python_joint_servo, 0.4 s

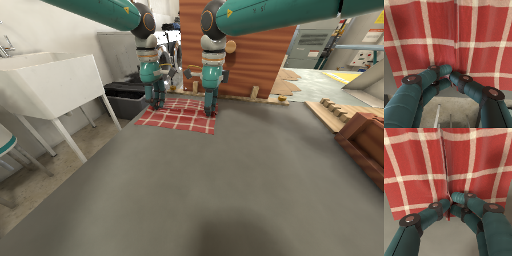R joints 86 16 -73 46 -101 80 -123, 574 -17 18, 2 0 -100, 98 -17 2, 0, tips 0 -5 146, 12 13 146, -12 9 147. L joints 89 34 -90 50 -82 70 -157, 608 170 17, 2 -1 -100, -98 18 -2, 0, tips 0 12 144, 12 -2 146, -12 -2 145. Torso joints 475. Base. Head 5 38. Camera 193 7 239, 79 7 -62, 9 -100 0
right.servo_j([1.509, 0.287, -1.274, 0.810, -1.764, 1.391, -2.146])
right.gripper.move(0.000)
right.move_thumb(0.000, -0.005, 0.146)
right.move_index(0.012, 0.013, 0.146)
right.move_middle(-0.012, 0.009, 0.147)
left.servo_j([1.551, 0.596, -1.563, 0.868, -1.433, 1.228, -2.744])
left.gripper.move(0.000)
left.move_thumb(0.000, 0.012, 0.144)
left.move_index(0.012, -0.002, 0.146)
left.move_middle(-0.012, -0.002, 0.145)
torso.move(0.475)
base.move(0.000, 0.000, 0.000)
head.move(0.086, 0.663)

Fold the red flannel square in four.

right.servo_j([1.508, 0.290, -1.275, 0.818, -1.764, 1.391, -2.141])
right.move_thumb(0.000, 0.008, 0.139)
right.move_index(0.012, 0.005, 0.143)
right.move_middle(-0.012, -0.003, 0.142)
left.servo_j([1.553, 0.601, -1.564, 0.878, -1.434, 1.231, -2.740])
left.move_thumb(0.000, 0.003, 0.140)
left.move_index(0.012, 0.006, 0.142)
left.move_middle(-0.012, 0.005, 0.142)
